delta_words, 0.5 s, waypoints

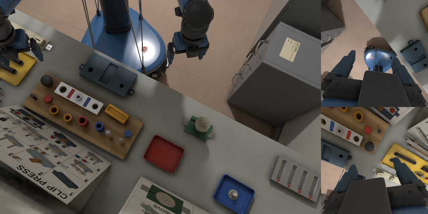R -385 808 413, 0 100 0, -98 0 -20, 94. L 136 807 438, 0 100 0, -98 0 -20, 94. Base. Camera 1011, 6 95 31, 100 -7 0

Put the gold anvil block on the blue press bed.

R right 1 near 1 tipaway 0 L right 1 down 1 near 1 tipaway 0 B566558559
